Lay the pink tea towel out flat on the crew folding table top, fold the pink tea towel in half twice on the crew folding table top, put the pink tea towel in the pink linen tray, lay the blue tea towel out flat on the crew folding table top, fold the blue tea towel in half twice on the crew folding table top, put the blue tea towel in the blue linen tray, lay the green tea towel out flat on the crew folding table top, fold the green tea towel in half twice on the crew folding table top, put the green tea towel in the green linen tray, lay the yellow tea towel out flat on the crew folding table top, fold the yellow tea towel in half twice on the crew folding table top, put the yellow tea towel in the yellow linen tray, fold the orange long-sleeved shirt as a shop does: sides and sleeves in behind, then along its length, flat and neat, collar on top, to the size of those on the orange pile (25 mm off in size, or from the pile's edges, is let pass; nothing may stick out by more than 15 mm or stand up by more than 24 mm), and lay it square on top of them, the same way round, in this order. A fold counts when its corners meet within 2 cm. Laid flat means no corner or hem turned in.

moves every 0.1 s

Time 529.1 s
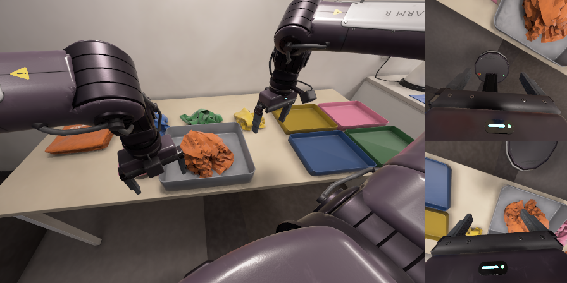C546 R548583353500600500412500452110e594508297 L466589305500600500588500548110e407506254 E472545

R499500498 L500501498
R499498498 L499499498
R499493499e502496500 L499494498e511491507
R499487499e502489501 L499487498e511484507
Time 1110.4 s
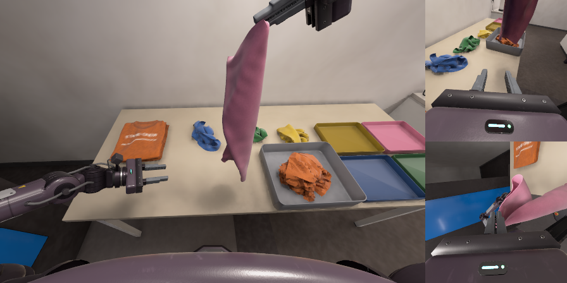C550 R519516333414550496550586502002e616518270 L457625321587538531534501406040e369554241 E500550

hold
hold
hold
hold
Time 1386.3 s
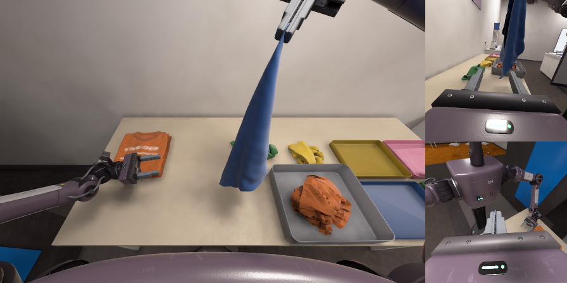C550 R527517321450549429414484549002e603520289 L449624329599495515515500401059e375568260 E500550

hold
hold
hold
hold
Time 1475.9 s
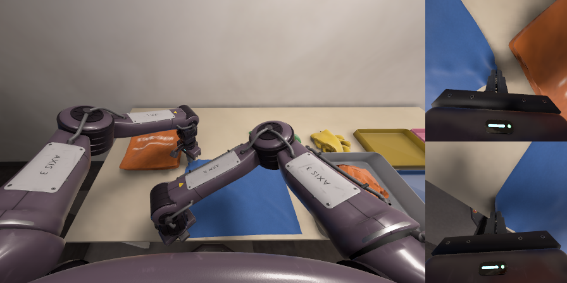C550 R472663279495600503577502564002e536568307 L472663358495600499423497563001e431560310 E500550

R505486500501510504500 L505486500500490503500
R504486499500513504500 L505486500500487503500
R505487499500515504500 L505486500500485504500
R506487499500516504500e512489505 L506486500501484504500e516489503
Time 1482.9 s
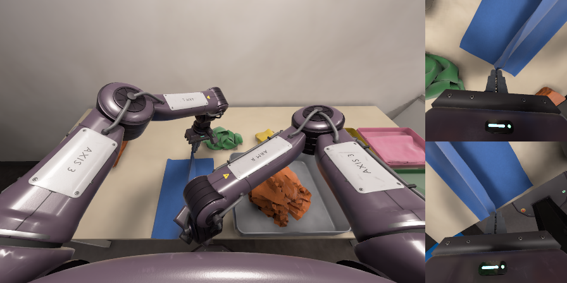C550 R478643279469594513576533444002e554560312 L477643360471595493422472444001e453548311 E500550

R501502500496515505500 L499502498504485504500e525507495
R501502499496515505500 L499502497503485504500
R501501500496515505500 L498501497503485503500
R501501500496515505500 L497502497504486503500
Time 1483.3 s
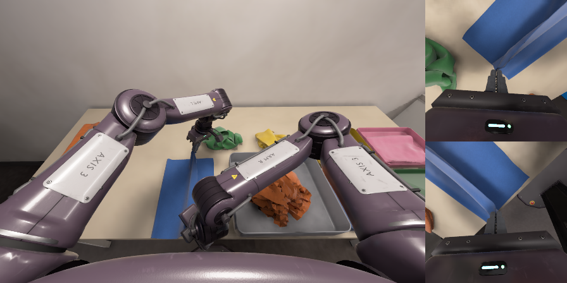C550 R479643279465593514561534429002e559564311 L477643361468594491436471429001e458550310 E500550

R501501500496513504500 L497502496503487504500
R501501499498509503500 L497501497502491503500
R501502499499505502500 L498499497502495501500
L497500496
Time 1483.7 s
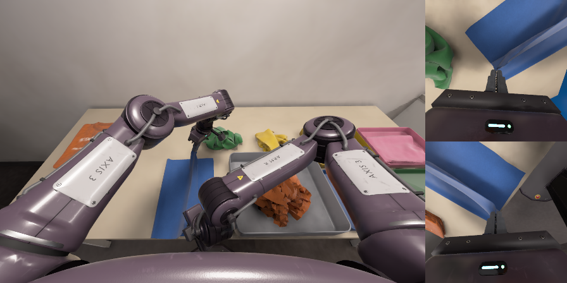C550 R480644280463591516548534419002e563566310 L477643361466593490448472419001e462553309 E500550

R498501499500501500500 L497501496500499500500
L497501496
hold
hold
hold
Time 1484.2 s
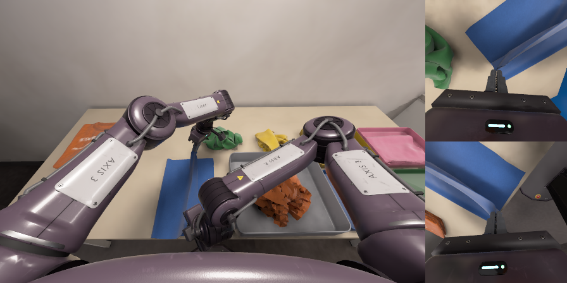C550 R480643280463591516548534419002e563566310 L477644361466593489449472419001e463553309 E500550

R498500499 L496500496
R497500499 L495500496
hold
R498501499
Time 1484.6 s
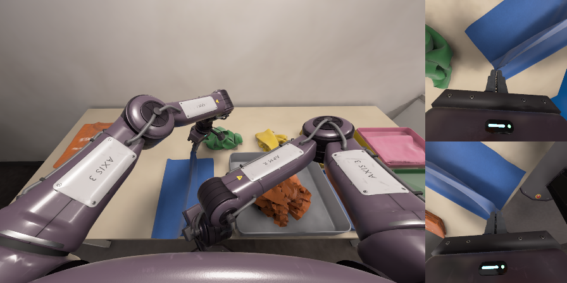C550 R479643280463591516548534419002e563566310 L477643361466593489449472419001e462553309 E500550

hold
hold
R500503499499500498500e512494499 L499503496501501499500
R503506499499499497500e512494499 L502506496501501498500
R506511499500496495500 L506511497501502496500
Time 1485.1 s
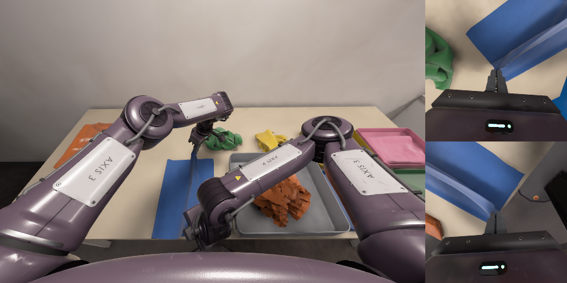C550 R481646280465593515550532420002e562566310 L478646361468594490447474419001e462553309 E500550

R510516499500495494500 L510515498501504494500
R513518499499495492500 L512517498502505492500
R514518499498494491500 L514518497502505491500
R513518500498494490500 L514518498502505491500
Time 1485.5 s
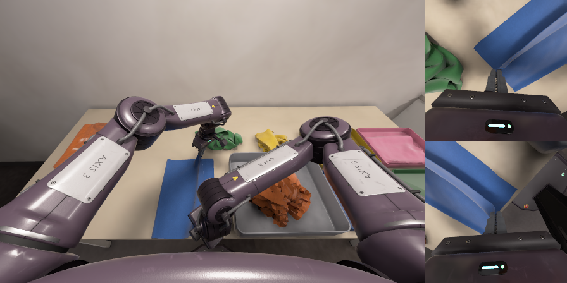C550 R487653280476596510561524424002e562567310 L485653361478598495438482423001e457554310 E500550

R513519500497495490500 L514518499502505491500
R513519500496496490500 L513518498501504491500
R513519499496496490500 L513517498501504491500
R512517499496496490500 L511516498502503492500
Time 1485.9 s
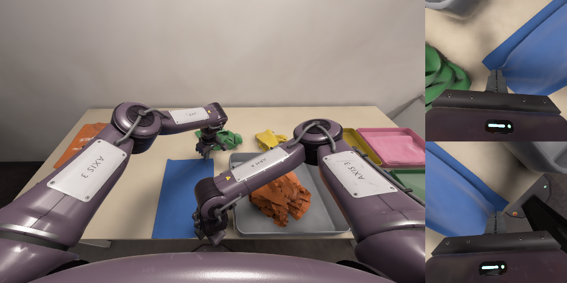C550 R493661280490599504568510427002e559568310 L491661361491600497432492427001e454558311 E500550

R510514500497496491500 L509514498502502493500
R507511500498497493500 L507511498502502494500
R505509499499498495500 L504508498502501495500
R502506499499499497500 L502505498501500496500
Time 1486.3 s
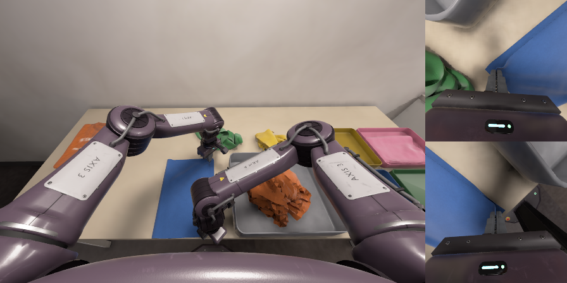C550 R496665280499600501572501430002e556570310 L494665361499600500430499428001e450560311 E500550

R500504499499500498500 L500503498
hold
hold
R499501499
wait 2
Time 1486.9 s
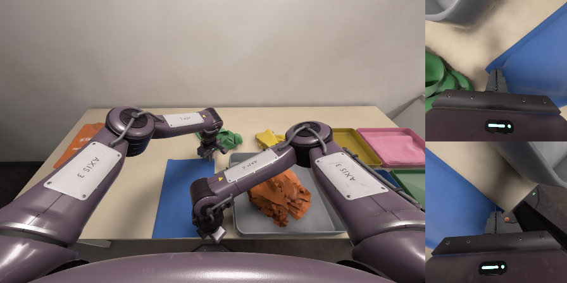C550 R496666280500600500571500430002e555570310 L495666361500600500430500428001e449561311 E500550

R499502500 L500502498
R498503500500500500515 L501503498501500500515
R499503500500500500509 L501503498501500500510
R499502499500500500524 L500502499500500499525
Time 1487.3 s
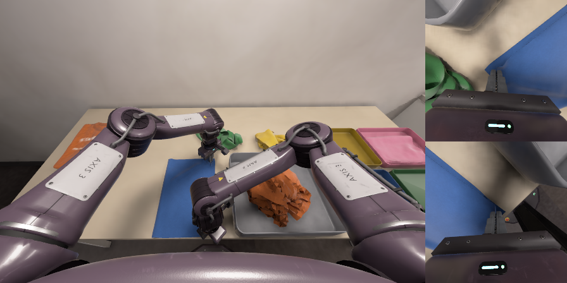C550 R496667281500600500571500430002e555571310 L495666361500600500430500428001e450561311 E500550

R500502498
R500501498500500500528 L500501499500500500523
R501501496 L501500500
R503501494 L503500502
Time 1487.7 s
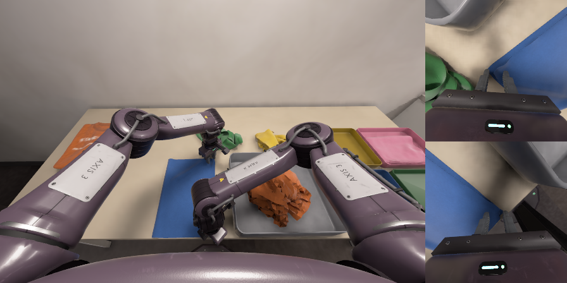C550 R497667279500600500571500430030e556571309 L496667361500600500430500428030e452562310 E500550

R505501493 L504500504
R506500493 L505500505
R506499493e512493501 L505498504
R505496493e511492501 L504495503
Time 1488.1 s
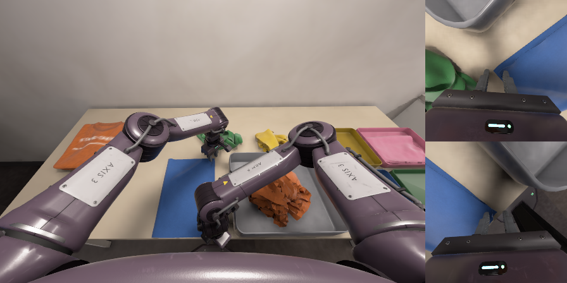C550 R500666277500600500571500430030e557570310 L499666364500600500430500428030e457563309 E500550

R503487495e512489501 L502487502
R502479497e510478504 L501478501
R500474497e505469505 L499473499
R499474497e504465505 L499473498
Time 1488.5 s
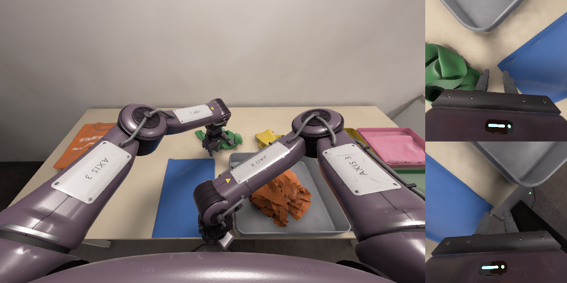C550 R501656275499600500571500430030e556562311 L501656366500600500430500428030e457559310 E500550

R499478498e505467503 L499478498
R500484498500499499500e507478501 L499484497
R500492499e510488500 L499491497
hold
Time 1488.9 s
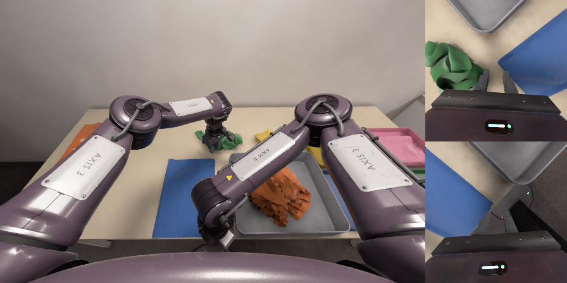C550 R502651275500600500572500430030e554554313 L501651366500600500430500428030e455554311 E500550

hold
hold
R495506503500500500493 L494506494500500500492
R491511507500500500480 L490511489500500500479
R487516511 L485516485
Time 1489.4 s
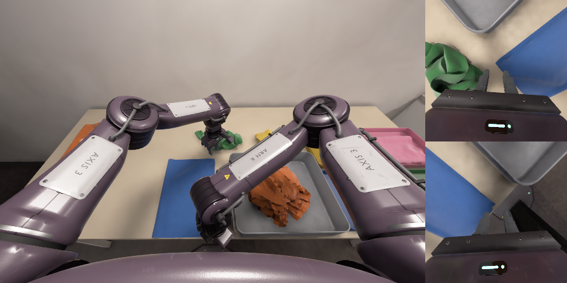C550 R500653277500600500572500430030e553555312 L499653364500600500430500428030e452554311 E500550

R485519513500500500470 L482519482500500500470
R487520512 L483520483
R489519509 L487519487
R495518505 L493518492
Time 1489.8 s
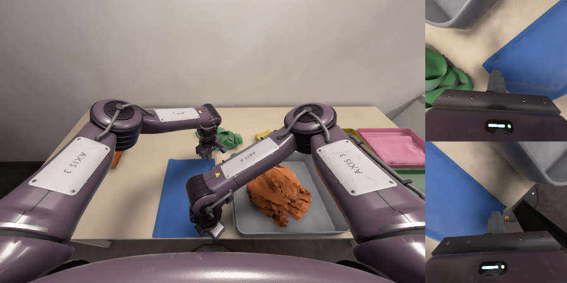C550 R495661282500600500572500430000e551560312 L493661358500600500430500428000e444557312 E500550

R499516500 L498515497
R502512497 L501510501
R503508495 L503506502
R503504494 L504503504
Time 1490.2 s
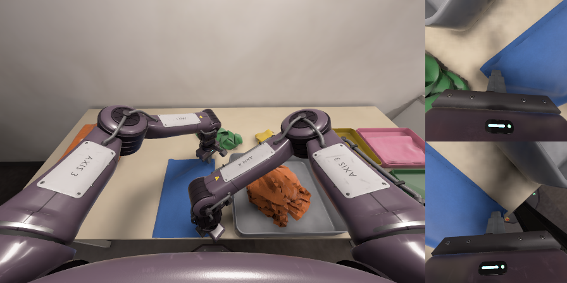C550 R496666282500600500572500431000e550563311 L494666358500600500430500428000e446561311 E500550

R504503493 L505502504
R505502493 L505502503
R504502494 L504502503
R503503495 L503503503
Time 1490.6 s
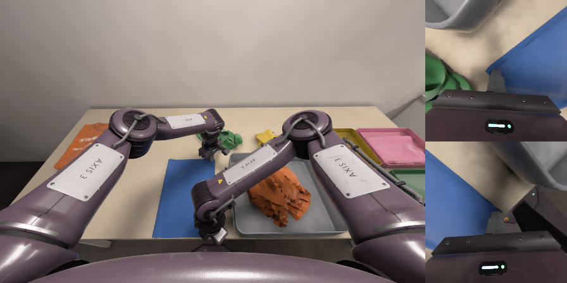C550 R498667279500600500572500430000e552564311 L496667361500600500430500428000e451562311 E500550

R502504495 L502503502
R501504496 L501503500
R501503498 L500502500
R500502499 L499501499
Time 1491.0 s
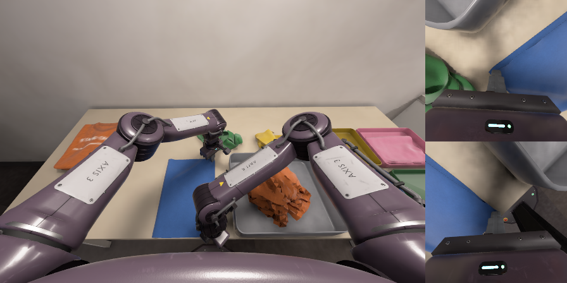C550 R499668278500600500572500430000e552565311 L497668362500600500430500428000e455564310 E500550

hold
hold
hold
R499499500 L498498498
R499496500 L498495498
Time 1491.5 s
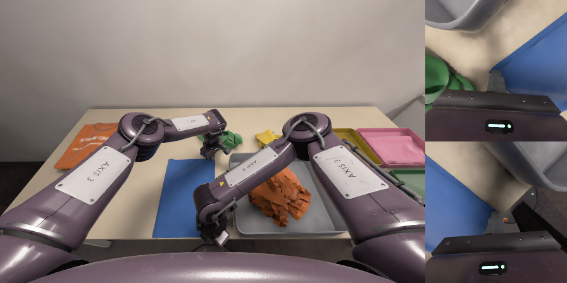C550 R499668278500600500572500430000e552564311 L498668362500600500430500428000e454564310 E500550

R499490499 L498490498
R499485498 L498485498
R499482498e511483503 L498481499
R499480499 L498480498e503484502
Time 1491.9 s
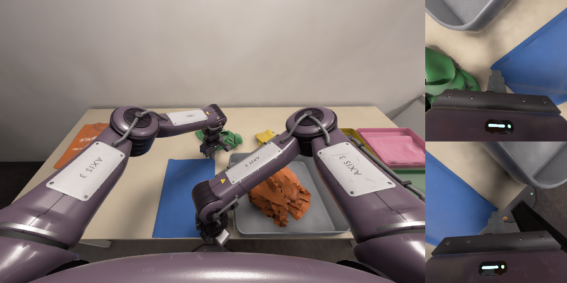C550 R499663278500600500572500430000e553560312 L498662362500600500430500428000e452560311 E500550

R498481499 L497480498e504483501
R498483499 L497482498
R498488499 L498487499
R499494500 L498494498
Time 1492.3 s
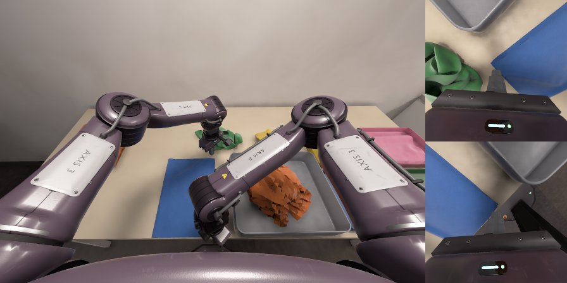C550 R499653278500600500572500430000e553555312 L497653362500600500430500428000e449553312 E500550

hold
R499500499
hold
L499500497
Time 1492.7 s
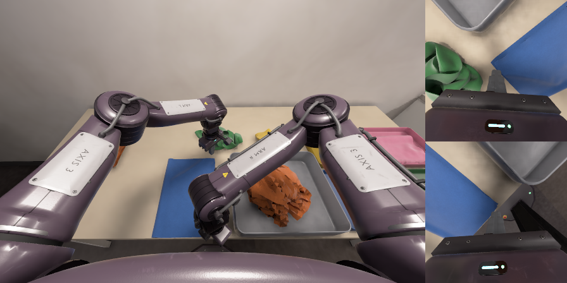C550 R499652278500600500572500430000e553554312 L497652362500600500430500428000e449552312 E500550

hold
B500501500
B497509500
B493523499
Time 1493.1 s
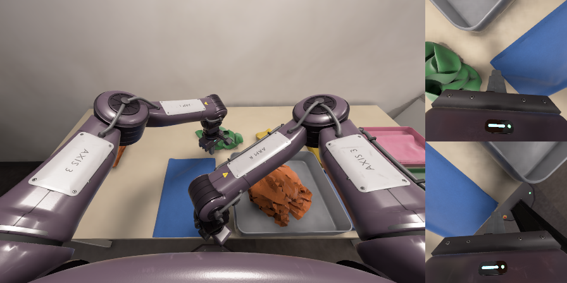C550 R498652278500600500572500430000e552554312 L497652362499600500430499428000e448552311 E500550

B489537499
B486546499
B486547500
B488540499
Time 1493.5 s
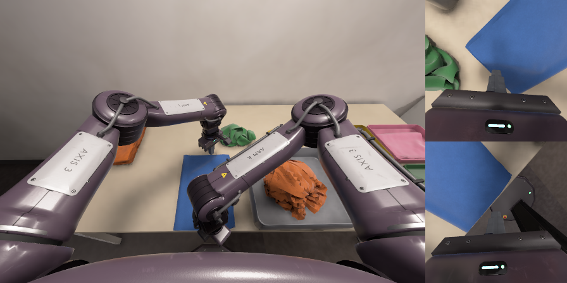C550 R499652278500600500572500431000e553554313 L497652362500600500430500428000e449552312 E500550

B492527499
B497511499
hold
hold
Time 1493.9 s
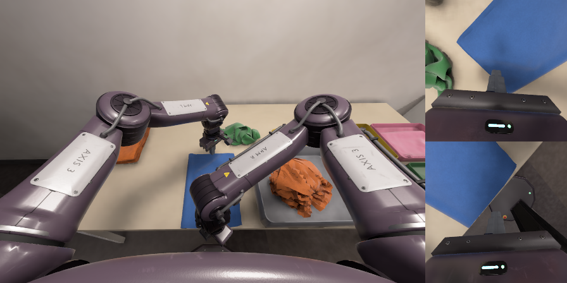C550 R500652278500600500572500430000e555554313 L498652362500600500430500428000e451552312 E500550

hold
hold
L495500498
hold
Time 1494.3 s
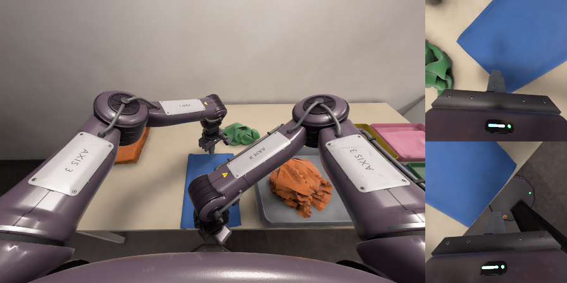C550 R499652278500600500572500430000e554554313 L497652362500600500430500428000e449552312 E500550

hold
hold
hold
R499500504500502500500 L497499498500498500500
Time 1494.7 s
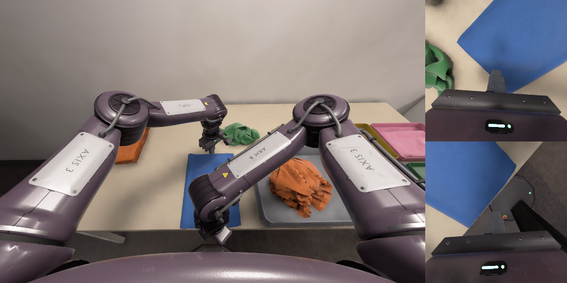C550 R499652278500600500572500430000e553554312 L497652362500600500431500428000e449552312 E500550

R501499511500506500514 L495499499500495500514
R506497522500510500507 L492499501500490500507
R509496531500514500509 L489498501500486500509
R510494536500517499500 L487497501500484499500
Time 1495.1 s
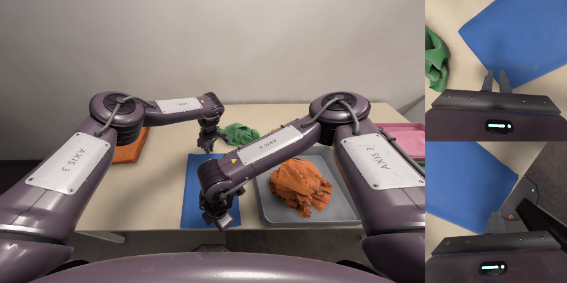C550 R502650287499600499561500421000e561552312 L495651363500600500441500419013e447552312 E500550

R510493538501518499512 L486497501500483499500
R510493537501518500500 L484497501501483500500
R510493536500518500505e530490493 L485498500500483500508
R511493537500518500500e526489493 L486498501500483500500
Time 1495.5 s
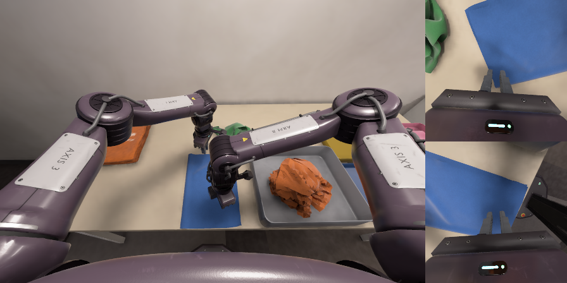C550 R507647305500600500534500406016e570549310 L488650364500600500467500406016e441553312 E500550

R511494538500518500504 L486498502500483500504
R510496538500518500500 L487498502500483500500
R510498538500518499504 L487499501500482500503
R508500537500519499500 L487500501500482500500
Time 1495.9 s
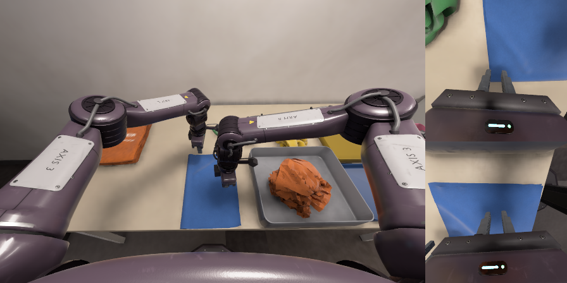C550 R512646323500600499507499400024e575548309 L483650365500600500493500400023e437554312 E500550

R507503535500519500503 L487501500500482500504
R507506533500518500500 L488501500500482500500
R508506533500518500504 L489502499500482500503
R507506533500518500500 L488503499499482500500
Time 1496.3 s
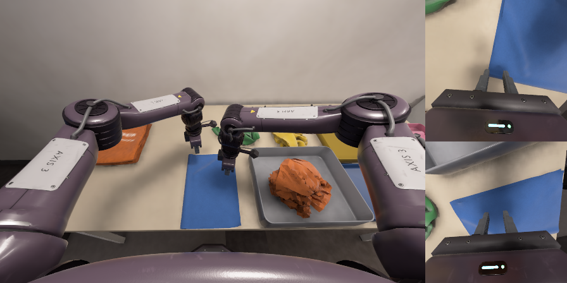C550 R516648338500600499478498402031e575551309 L479650366500600500521500402030e433556311 E500550

R507506534500518500503 L488504500499482499503
R506506533500518500500e497504501 L488503500500482499500
R506505532500518500504e495503501 L488503500500482500503e503500500
R506505532500518500500e493505502 L488503500500482500500e506497501
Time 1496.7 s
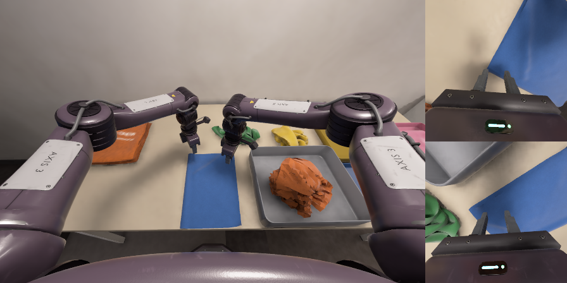C550 R519649353499600498452498412038e571552310 L474650367501600499547499412036e430557311 E500550

R507505532500518501503 L489502501500483500503
R507506532500517500500 L490504499499483500500
R505505530500515500500 L491503500499484500500
R503503522500511500500 L492503500500489500500
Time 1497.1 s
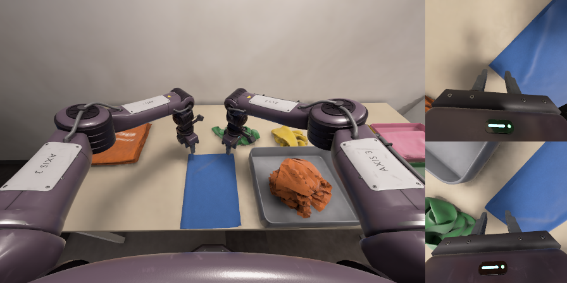C550 R522652366498600497433497426041e562556311 L470652367501600499567498426039e428559310 E500550

R502502513500507500500 L494502499500493500500
R501501505501504500500 L497500498
R500500501501501500504 L498500498500499500504
hold
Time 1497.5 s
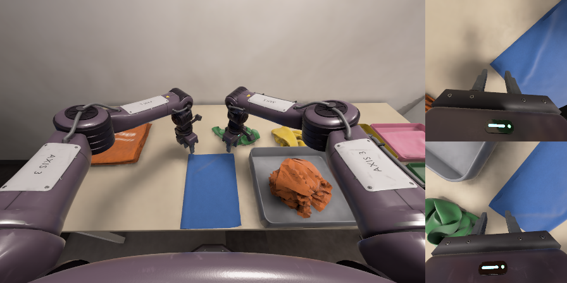C550 R523652369497600498429496430041e559557312 L469652368501600499571498429039e427559310 E500550

hold
hold
R499500499500500500497 L499500498500500499497
L499500498
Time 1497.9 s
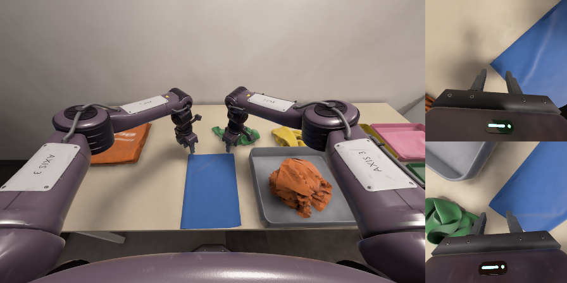C550 R523652369497600498429496429045e559557312 L469652367502600499571498429043e427559310 E500550

hold
hold
hold
R499504499 L498504498
R499509499 L498508498
